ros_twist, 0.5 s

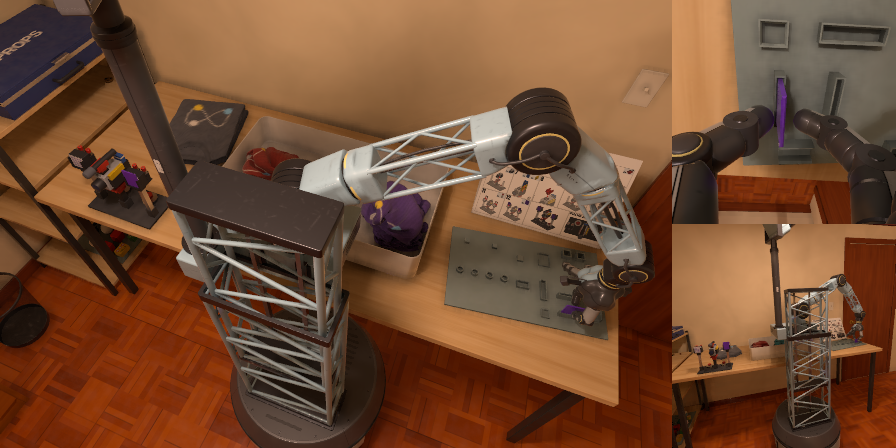R 262 -742 70, 9 1 -100, 99 13 9, 17, tips 0 -21 176, 30 122 160, 0 19 178, -30 125 157. Base. Camera -507 -310 1181, 57 22 -79, 36 -93 0

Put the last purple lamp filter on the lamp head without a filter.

twist: {linear: {x: -0.001, y: 0.001, z: -0.001}, angular: {x: 0.00, y: 0.00, z: 0.00}}
gripper: {position: 0.002}
thumb: {thumb_x: 0.000, thumb_y: 0.018, thumb_z: 0.000}
index: {index_x: 0.000, index_y: 0.000, index_z: 0.000}
middle: {middle_x: 0.000, middle_y: -0.016, middle_z: 0.000}
ring: {ring_x: 0.000, ring_y: 0.000, ring_z: 0.000}
cmd_vel: {linear: {x: 0.000, y: 0.000}, angular: {z: 0.000}}
